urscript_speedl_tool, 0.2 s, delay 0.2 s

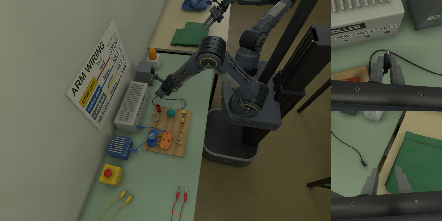R 214 778 1159, -69 71 -15, -21 0 98, 30. L -123 896 681, -48 82 30, 52 0 85, 12. Base. Camera 982, -7 85 52, 100 8 0

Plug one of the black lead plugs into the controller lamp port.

speedl(in_tool([0.000, 0.000, 0.000, 0.00, 0.00, 0.00]), a=5) # right
rq_move(186) # right
speedl(in_tool([0.002, -0.119, 0.095, 0.28, -0.02, -0.41]), a=5) # left
rq_move(255) # left
set_base([0.000, 0.000, 0.00])
